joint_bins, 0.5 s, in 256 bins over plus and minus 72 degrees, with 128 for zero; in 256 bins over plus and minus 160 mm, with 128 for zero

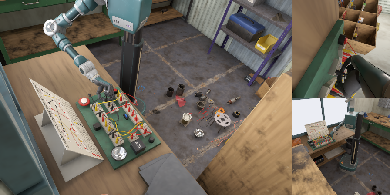R joints 43 37 -88 106 -132 7 104, 432 116 839, 74 50 -45, -56 83 0, 3, tips 21 33 106, 19 58 108, 7 45 62, -10 42 56, -22 41 51. Torso joints 736. Base. Camera 1112 546 1791, -64 -19 -74, -43 89 14

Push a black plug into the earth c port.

128 128 128 128 128 128 128 25 126 127 129 126 133 128 127 127 136 128 127 134 128 127 133 128 128 128 128
